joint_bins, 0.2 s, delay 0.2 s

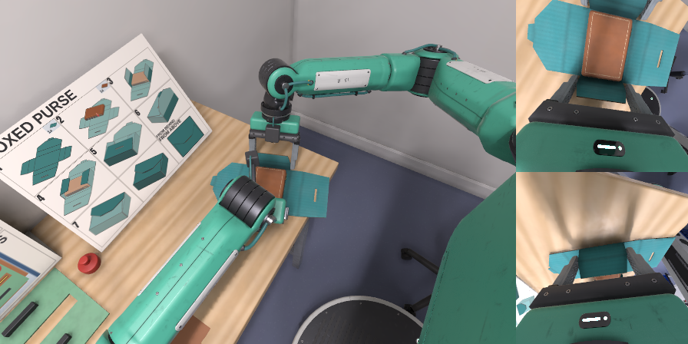R joints 49 55 -51 110 -92 90 -63, 511 -250 36, -12 34 -93, -94 -35 -1, 90. L joints 72 15 -88 111 -118 72 27, 462 -120 30, 14 -38 -91, -94 -35 0, 90. Torso joints 616. Base. Camera 275 134 645, 34 -46 -82, -85 -52 -6

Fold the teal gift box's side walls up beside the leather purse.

127 129 128 126 128 128 125 205 128 128 128 128 128 128 128 205 128 128 128 128
